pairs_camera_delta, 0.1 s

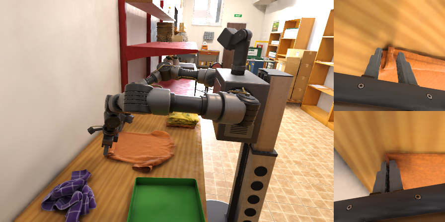R -310 122 1299, -40 90 18, 91 41 -1, 4. L -309 200 1015, -29 81 51, -10 -56 82, 28. Base. Camera 1414, 4 -93 -36

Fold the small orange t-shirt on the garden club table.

R: position x=+0 y=+0 z=+0 grip=-3 | L: position x=+6 y=-5 z=-1 rotation rx=+1.7 ry=-8.5 rz=-5.5 | base forward=+0 left=+0 turn_left=+0.0
